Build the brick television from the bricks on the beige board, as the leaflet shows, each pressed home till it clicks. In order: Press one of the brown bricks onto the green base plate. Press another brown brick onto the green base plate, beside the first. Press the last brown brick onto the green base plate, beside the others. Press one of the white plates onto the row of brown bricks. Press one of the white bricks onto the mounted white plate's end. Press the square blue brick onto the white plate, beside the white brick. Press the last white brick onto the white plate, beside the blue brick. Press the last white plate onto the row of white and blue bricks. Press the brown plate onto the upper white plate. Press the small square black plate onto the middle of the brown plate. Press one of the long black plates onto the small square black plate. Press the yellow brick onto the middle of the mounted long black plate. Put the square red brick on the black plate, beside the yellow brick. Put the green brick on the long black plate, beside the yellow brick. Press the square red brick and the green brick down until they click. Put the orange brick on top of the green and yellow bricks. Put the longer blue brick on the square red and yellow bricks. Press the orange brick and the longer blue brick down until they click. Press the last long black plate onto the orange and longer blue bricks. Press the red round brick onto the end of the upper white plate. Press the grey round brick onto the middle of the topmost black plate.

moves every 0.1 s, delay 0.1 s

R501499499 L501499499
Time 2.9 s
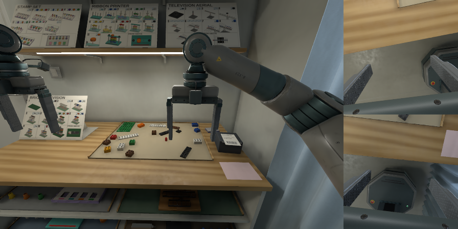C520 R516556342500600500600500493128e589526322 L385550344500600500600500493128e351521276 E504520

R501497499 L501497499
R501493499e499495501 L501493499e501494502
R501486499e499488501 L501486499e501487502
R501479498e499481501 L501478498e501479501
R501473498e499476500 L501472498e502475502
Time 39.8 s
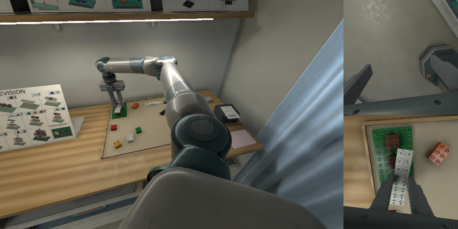C541 R411628416500600499600500510031e494555392 L357541145500600500530500595128e415513095 E428541

R490508514501485500500e480501495
R494507508501491500500
R497505504501495500500
hold
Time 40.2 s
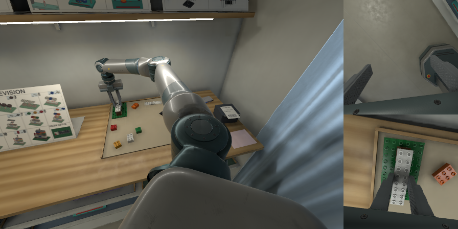C541 R407631421500600499596500528031e486556390 L358541145500600500530500595128e415513095 E428541

hold
hold
R501503499
R501506499
R501508500
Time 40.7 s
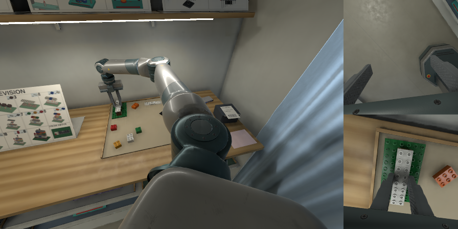C541 R407632421500600500596500528031e486557390 L358541145500600500530500595128e415513095 E428541

R501508500
R502510500
R503513500500500499500
R504518500
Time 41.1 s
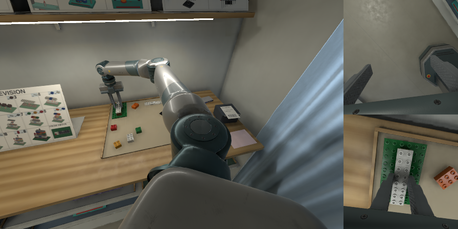C541 R406634421500600500596500528031e485558391 L358541145500600500530500595128e415513096 E428541

R505522500499500498500
R505522501
hold
hold
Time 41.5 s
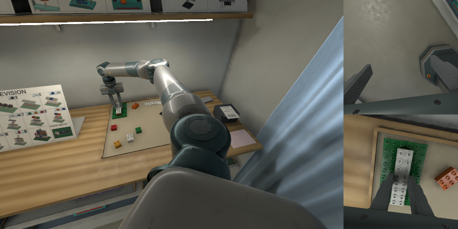C541 R406636422500600500596500528031e484559391 L357542145500600500530500595128e414513097 E428541

hold
R503509500500500499500
R502501499500500500500
R501499499
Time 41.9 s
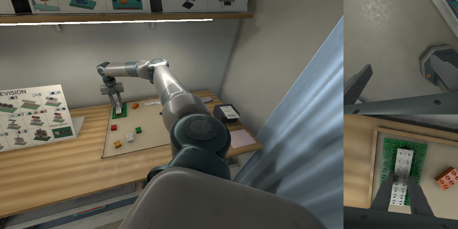C541 R406635422500600499596500528031e485558391 L357541145500600500530500595128e415513096 E428541

R501499499500500500514
R501499499500500500511
hold
R501498499
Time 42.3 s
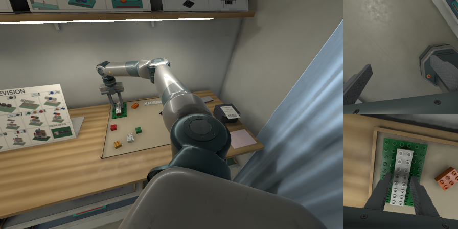C541 R407635421500600499596500528042e486558390 L358541145500600500530500595128e415512095 E428541

R502497499
R503488497
R506478491
R515472473501499500500
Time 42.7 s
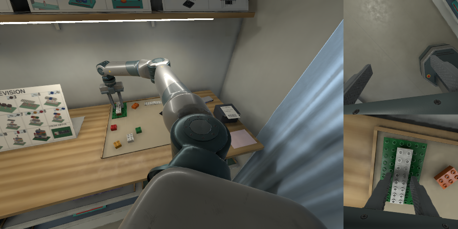C541 R407632420500600499596500528042e487557391 L358541145500600500530500595128e415512095 E428541

R526473454500498500503
R534480440500498500500
R538486434500498500500
R538493431499498500500
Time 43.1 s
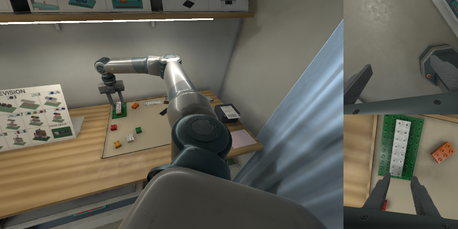C541 R417625402499600501595500530045e502554393 L358541145500600500530500595128e415512095 E428541

R539498430499497499500
R539502431499497499500e529499502
R539506431499497499504e524500501
R539511432e520501500
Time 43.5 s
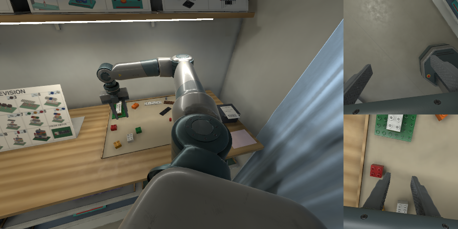C541 R430625379499600502594500533047e514554394 L357541145500600500530500595128e415513095 E428541

R537517435498498499500e514504500
R529521448498498499497
R520522464
R511516481
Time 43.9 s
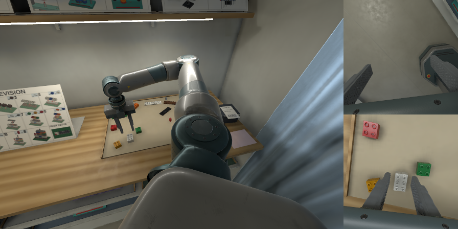C541 R440632360500600501594500535046e518556394 L357541145500600500530500595128e415513096 E428541

hold
hold
R501499499
hold
hold
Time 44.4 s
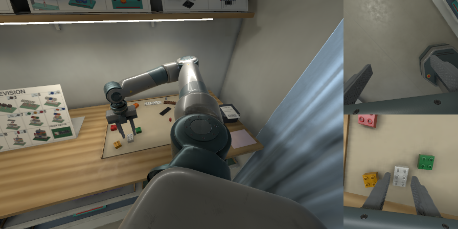C541 R441634358500600500593500535046e518556394 L357541145500600500530500595128e415513096 E428541

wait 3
R501500500
hold
hold
R500511500
R500521500
R501523499
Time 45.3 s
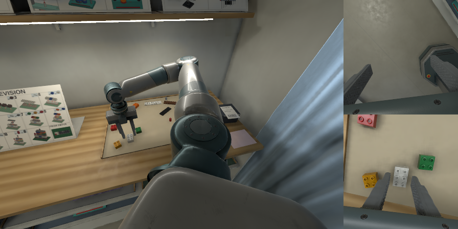C541 R441636358500600500593500535046e518556394 L357541145500600500530500595128e415513096 E428541

R501516500
R501508499
R501503500500500501460
R501502499500500501460
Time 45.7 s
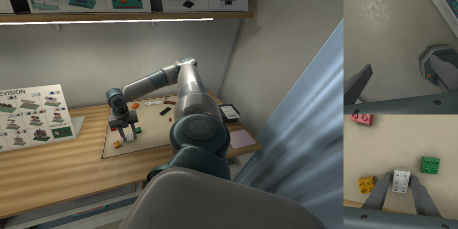C541 R441641358500600500593500535046e517558394 L357541145500600500530500595128e415513096 E428541

R501502500500500500460
hold
hold
hold
